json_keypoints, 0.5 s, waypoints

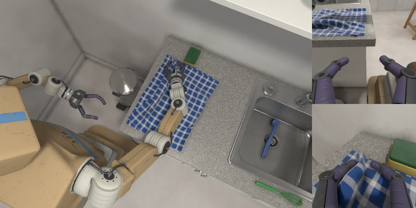R 682 -254 930, 82 40 -41, 44 -90 0, 29, tips 0 -24 146, 0 21 146. L 271 -26 951, 3 -88 -47, -100 -4 0, 66, tips 0 42 146, 0 -41 147. Camera 142 -389 1956, 27 12 -96, 43 -90 1
{"right": {"points": [583.4, -302.7, 978.8, 670.7, -232.1, 929.8, 692.5, -276.2, 929.7], "thumb": [0.0, -24.4, 146.1], "index": [0.0, 21.4, 146.2]}, "left": {"points": [267.5, 79.4, 1007.1, 228.5, -28.0, 950.7, 314.2, -25.0, 950.8], "thumb": [0.0, 41.7, 145.8], "index": [0.0, -40.7, 146.5]}}

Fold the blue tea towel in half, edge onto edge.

{"right": {"points": [580.7, -303.6, 994.2, 664.6, -226.0, 945.3, 693.2, -284.0, 945.2], "thumb": [0.0, -31.6, 146.0], "index": [0.0, 31.0, 146.6]}, "left": {"points": [267.8, 78.8, 1007.4, 228.7, -28.6, 950.9, 314.5, -25.6, 951.0], "thumb": [0.0, 42.4, 146.4], "index": [0.0, -40.6, 146.6]}}
